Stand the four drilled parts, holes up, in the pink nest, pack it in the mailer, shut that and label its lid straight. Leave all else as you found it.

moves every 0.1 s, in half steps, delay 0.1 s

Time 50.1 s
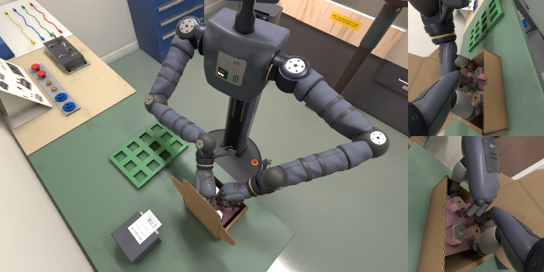C556 R499707320478594475522479405027t516525624i524568625m506567625r489543556l478541551e449678413 L521706316482593466596508473028t515478624i523435625m506435625r490457556l478458551e626645344

R497484503t500497500i499503500m500503500 L504484502t500503500i500497500m500497500
R496458501t500496500i500504500m500504500 L504456502t500503500i500496500m500496500
R496432504499500499500t500494500i500506500m501507500r500500503l500499504 L503432497501498501500t500505500i500492500m500492500r500502504l500501504
R491430511497508491500t500496500i500504500m501505500r500499504l500499503 L506430486511490503500t500501500r500501503l500501503e510478505
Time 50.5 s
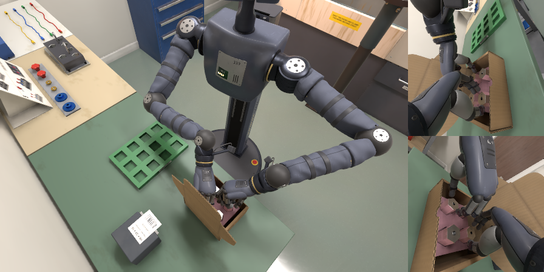C556 R499700320479594474523479405035t515521624i524572625m506571625r489543556l478541551e448676413 L522699316482592466596509473035t515481624i523431625m507431626r490457556l478458551e627643345

R482444519496516481500i500502500r500498507l501498506 L512444475521482505500m499496500r500502507l501502506e506480503
R472460529493522471500r500499504l501500503 L517460460529474508500t500498500r500501504l500500503
R465472535490528463500r500501504l500500503e469528540 L522472453535468511500l500500503
R463476540490532460500r500500502l500500502 L525474450536466513500r500500502l500500502
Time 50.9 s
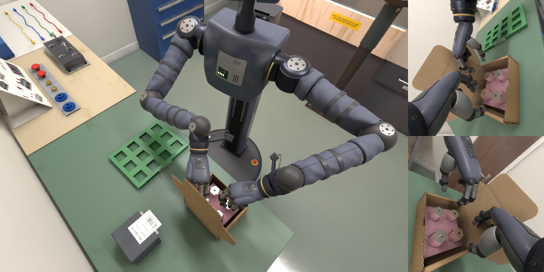C556 R496689324488595472510473404041t515518624i524575625m507575625r490541562l478540556e444675415 L524689311481596477598516486042t515482624i523426625m506425626r490460562l478460556e629640346

R464476541489532461500r500500502 L525474450538466511500r500500502
R466478540489532461500 L526476449538466511500r500500502
R465478538492530461500t500501500r500500501l501500501 L526476449536466513500r500500502l501500501
R466478540492530461500r500499501 L526478449536466510500r500500502
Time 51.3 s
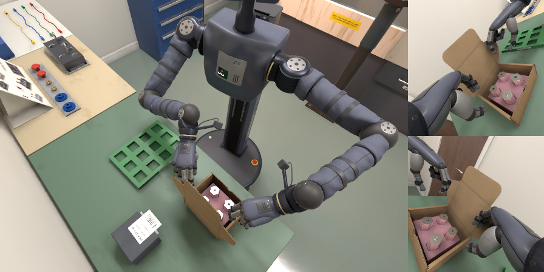C556 R489684332510593464478467408041t515518624i524575625m507575625r490541564l478540558e439684425 L529684301475597500595524518041t515481624i523426625m506425626r490460564l478460558e630640347

R464478541489532461500l501500501 L525476450536466510500
R464478541489532461500r500499501 L523476451538466511500l500501501
R467478538492530461500 L523478451536464513500
R468480530492530461500 L516480455535466511500
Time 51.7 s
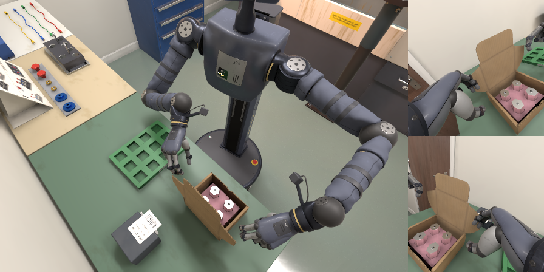C556 R481678342528582451445472421041t515519624i524575625m507575625r490540566l479539559e439692435 L535678290463590521583522552041t515481624i523426625m506425626r490460566l479461559e629640346

R470484517490530463500e515526525 L503480459535468511500
R469486496490530463500e521520511 L483482464535468511500
R470488476490530463500e516508496 L466484469534468510500
R470492459491528464500e501492486 L453484473534470510500
